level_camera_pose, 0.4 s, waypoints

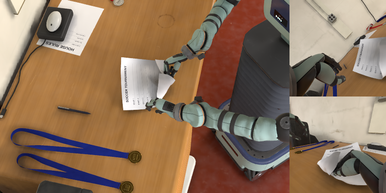R 10 1448 898, -22 69 -69, -97 -20 11, 0, tips 5 36 104, 15 37 104, 5 38 53. L -49 1370 722, -46 86 21, 80 51 -30, 16, tips 13 -25 104, 18 -54 105, 3 -54 105. Camera 2253, -5 87 49, 100 6 0
R502862474478569431403480511000t500500500i500500500m500500500 L488842430454586521580551470016t500500500i500500500m500500500

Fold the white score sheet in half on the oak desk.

R509866470481559421402493519000t508513496i501491496 L484849442454585525580552469000t503480492i499513496m500507498
